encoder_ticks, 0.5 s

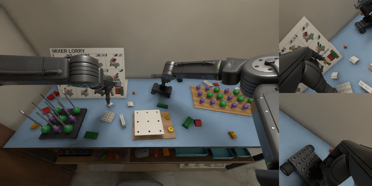R joints 101 27 -122 82 64 -53 81, 652 -153 62, 0 -1 -100, 98 -20 0, 0, tips 18 37 68, 15 39 104, 5 36 63, -8 34 56, -19 33 50. L joints 115 48 -106 131 67 -77 87, 457 127 187, 0 0 -100, -100 0 0, 61, tips 13 11 103, 13 -89 104, 5 -37 62, -8 -33 56, -18 -32 50. Torso joints 631. Base. Head 0 46. Camera 134 0 522, 70 0 -72, 0 -100 0
3202,2354,661,2976,2776,1443,2974,0,18,37,68,15,39,104,5,36,63,-8,34,56,-19,33,50,3355,2592,847,3539,2813,1167,3037,61,13,11,103,13,-89,104,5,-37,62,-8,-33,56,-18,-32,50,631,0,0,2048,2047,2569

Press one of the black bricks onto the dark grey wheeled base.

3239,2363,674,2989,2811,1418,2944,0,18,37,68,14,41,105,5,36,63,-8,33,56,-19,33,50,3356,2592,847,3541,2813,1166,3038,61,13,10,103,13,-89,104,5,-36,63,-8,-33,56,-18,-32,50,631,0,0,2048,2047,2569
